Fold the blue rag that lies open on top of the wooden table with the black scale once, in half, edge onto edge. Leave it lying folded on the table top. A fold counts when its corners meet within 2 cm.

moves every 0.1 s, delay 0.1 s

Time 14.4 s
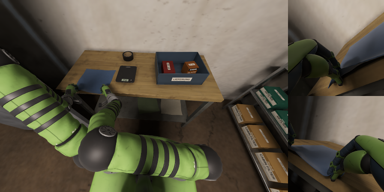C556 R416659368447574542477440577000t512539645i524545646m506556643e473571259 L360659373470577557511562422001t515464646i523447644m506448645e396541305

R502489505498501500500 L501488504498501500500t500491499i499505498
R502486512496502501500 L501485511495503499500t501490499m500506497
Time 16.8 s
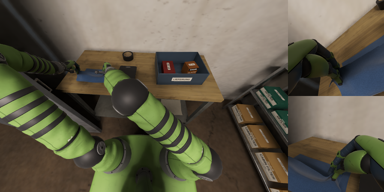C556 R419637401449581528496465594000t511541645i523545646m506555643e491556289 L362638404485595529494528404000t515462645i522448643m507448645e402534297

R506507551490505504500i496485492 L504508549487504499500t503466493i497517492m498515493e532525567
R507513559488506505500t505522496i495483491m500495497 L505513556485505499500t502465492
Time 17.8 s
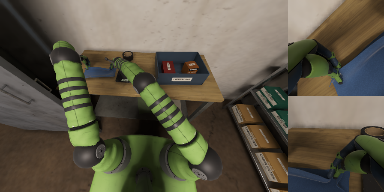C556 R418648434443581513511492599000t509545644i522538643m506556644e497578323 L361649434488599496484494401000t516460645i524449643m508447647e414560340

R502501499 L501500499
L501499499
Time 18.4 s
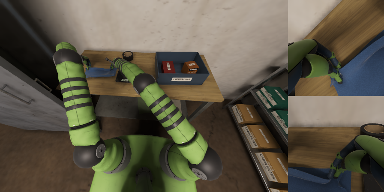C556 R418650435442581513512493599000t508546643i522538642m506557644e497580324 L361651435488599495483493402000t516459645i524449643m506449646e414562341

R504500503t510533491 L502499499i498522489
R504500506t509526494i496487491m499488495 L503499499
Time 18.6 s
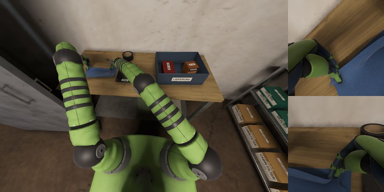C556 R418649435442581513512493599000t508546643i522538642m506557644e497580324 L361651435488599495484493402000t515459645i520448644m506449646e414562341

R504500508t507510500i499496497m500488498
R502499509t504489503i502511501m500494500 L502498498t503462489i492520490m499518490
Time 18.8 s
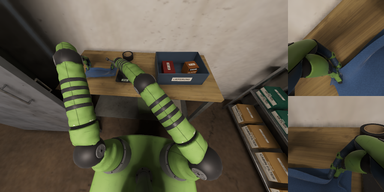C556 R418650436442581513512493599000t508546643i521538642m506557644e497582325 L361651435488599495484493402000t516459645i528450643m506449646e414561341

R502498510t505490502i502510502m500491499 Lm499519490
R502498509t505485502i502514502m499493498
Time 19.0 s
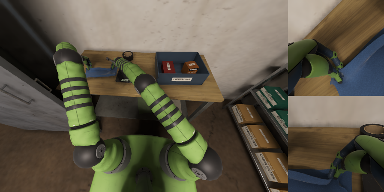C556 R419650437442581513512493599000t508544644i522539642m507557646e498583326 L361651435488599495484493402000t516459645i527450643m506449646e414561341

R502499508t509490501i500510502m499492497 Lt504462490
R501498506t507488501i499509500m500500498 Li494520490
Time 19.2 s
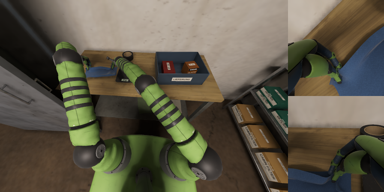C556 R419650439442581513512493599000t511535646i524548644m506551645e498586327 L361651435488599495484493402000t515458645i524450643m505449646e414561341

R501499504t502498500i499501500m500502500 L501498499500500499500
R502498504t499495500i500503499m500509500 Li495521489
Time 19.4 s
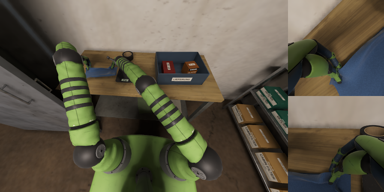C556 R419650441442581513512493599010t517528646i523555644m506549643e498588328 L361651435488599495484493402000t514458645i522450643m505449646e414561341

R502497503t497500500i501500500m500505501
R502497502t498493500i500506500m500509500 L501499499
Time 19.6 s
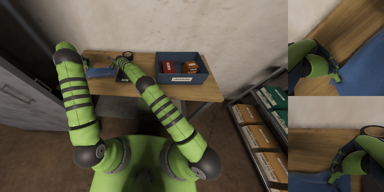C556 R419650442442581513512493599011t516528646i523555644m506552643e499589328 L361651435489599495484493402000t514458645i520449643m505449646e414561341

R501497501t499491500i500509500m500509500
Rm500508500
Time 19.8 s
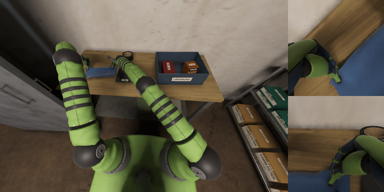C556 R419650442442581513512493599019t515524646i523558644m506558643e499590329 L362651435489599495484493402000t513458645i519449643m505449646e414561341

Rt500495500
Ri500501500
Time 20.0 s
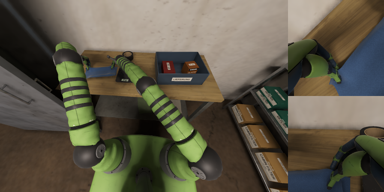C556 R419649443442581513512493599030t515519647i523564644m506564643e499590329 L361651435489599495484493402000t513458645i519449644m505449646e414561341

hold
hold
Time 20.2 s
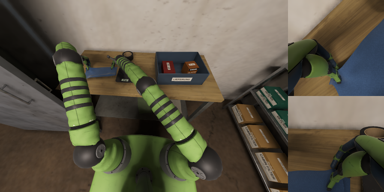C556 R419649443442581513512493599032t515518647i523564644m506564643e499590329 L361651435489599495484493402000t513458645i519449644m505449646e414561341

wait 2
R501500499t500502500i500497500m500498500
R501501499t500504501i500498500m500499500
R502502499t500502500m500498500
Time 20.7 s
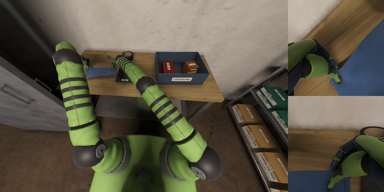C556 R419649443442581513512493599031t515518647i523564644m506564643e499591329 L361651435489599495484493402000t513458645i519449644m505449646e414561341

Rm500501500
R501500498t500503500i500498500m500499500
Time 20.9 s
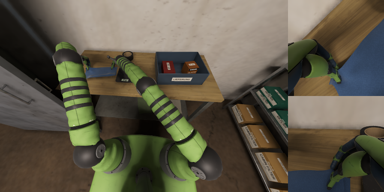C556 R419650443442581513512493599027t515520647i523562644m506563643e499591329 L361651435489599495484493402000t513458645i519449644m505449646e414561341

R501499498t500501500m500498500
Rt500502500i500499500m500499500
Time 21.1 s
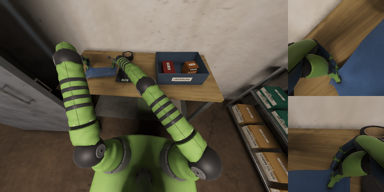C556 R419650443442581513512493599026t515521647i523562644m506563643e499591329 L361651435489599495484493402000t513458645i519449644m505449646e414561341

Rt500505500i500497499m500498499
Rt500504499i500496500m500496500
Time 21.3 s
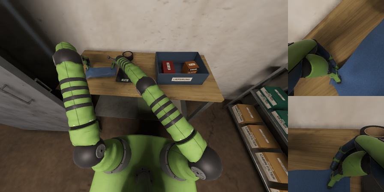C556 R419650443442581513512493599025t515522647i523561644m506561643e499591329 L361651435489599495484493402000t513458645i519449644m505449646e414561341

hold
Rt500501500m500496501
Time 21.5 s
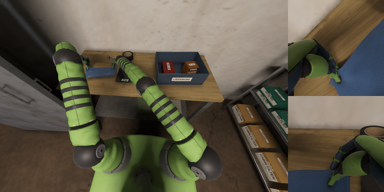C556 R419650443442581513512493599020t515525647i523559643m506560643e499591329 L361651435489599495484493402000t513458645i519449644m505449646e414561341

Rt500504500i500499500m500499500
Rt500502500i500498500m500498500
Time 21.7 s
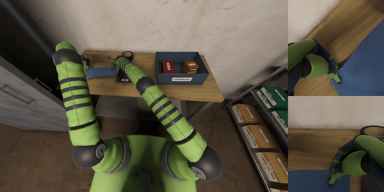C556 R419650443442581513512493599014t515528646i523557643m506557644e499591329 L361651435489599495484493402000t513458645i519449644m505449646e414561341

Ri500499500m500499500
Rt500504500i499497499m500498499
Rt499500500i500501500m501500500
Rt500504500i500498500m500499500
Rt500506500i500496499m500498500
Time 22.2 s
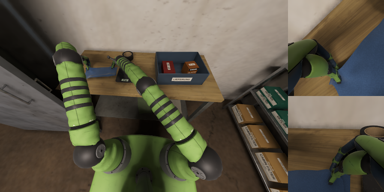C556 R419650443442581513512493599010t515530646i523555643m506556643e499591329 L361651435489599495484493402000t513458645i519449644m505449646e414561341

Rt501509500i499494498m500497499
Rt501508499i499495498m500497499
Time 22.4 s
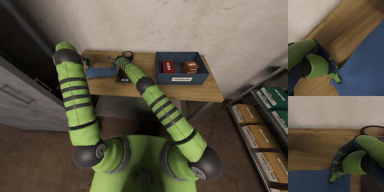C556 R419650443442581513512493599005t515534647i523553643m506555643e499591329 L361651435489599495484493402000t513458645i519449644m505449646e414561341

Rt500506499i499496499m500497499
Rt500504499m500497500
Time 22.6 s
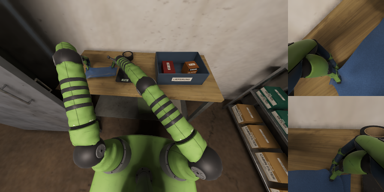C556 R419650443442581513512493599000t515538646i522550642m506553643e499591329 L361651435489599495484493402000t513458645i519449644m505449646e414561341

Rt500505500i500496500m500496500
Rt501506499i500495499
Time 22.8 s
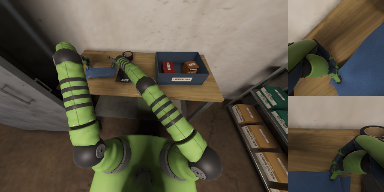C556 R419650443442581513512493599000t515538646i522549643m506551643e499591329 L361651435489599495484493402000t513458645i519449644m505449646e414561341

Rm500496499
hold
Rt501508499i499495499m500496499
R504498498
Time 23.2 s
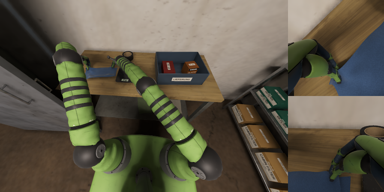C556 R419650443442581513512493599000t515538645i523548643m506550643e499591329 L361651435489599495484493402000t513458645i519449644m505449646e414561341

R507498498
R510498498i499495498m499496499
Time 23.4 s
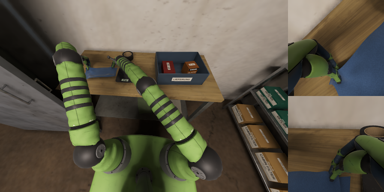C556 R419650443442581513512493599000t515538645i523547643m506550643e499591329 L361651435489599495484493402000t513458645i519449644m505449646e414561341

R511498498t501509499
R510498498
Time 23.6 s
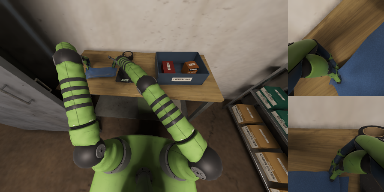C556 R421650443442581513512493599000t515537645i523547643m506550644e500589329 L361651435489599495484493402000t513458645i519449644m505449646e414561341

R508498498
hold
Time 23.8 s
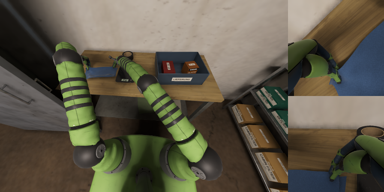C556 R422650442442581513512493599000t515538645i523547643m506549644e500587329 L361651435489599495484493402000t513458645i519449644m505449646e414561341

R504498499
hold
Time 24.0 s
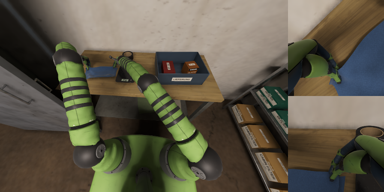C556 R423650442442581513512493599000t515538645i523547643m506549644e501586329 L361651435489599495484493402000t513458645i519449644m505449646e414561341

hold
hold
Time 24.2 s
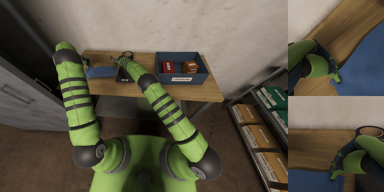C556 R423650442442581513512493599000t515538645i523547643m506549644e501585329 L361651435489599495484493402000t513458645i519449644m505449646e414561341

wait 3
R503499498
R506499498
R508498498
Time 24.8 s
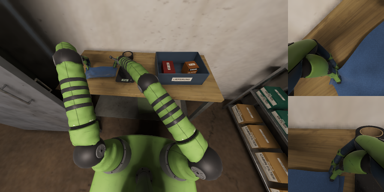C556 R424650442442581513512493599000t515538645i523547643m506549644e501585329 L361651435489599495484493402000t513458645i519449644m505449646e414561341

R509498498m500496498
R508498498
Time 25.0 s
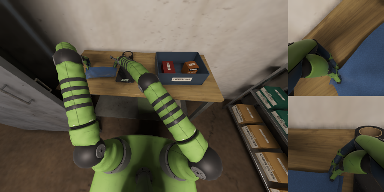C556 R425650442442581513512493599000t515538645i523547643m505549644e502583329 L362651435489599495484493402000t513458645i519449644m505449646e414561341

R507498499
hold
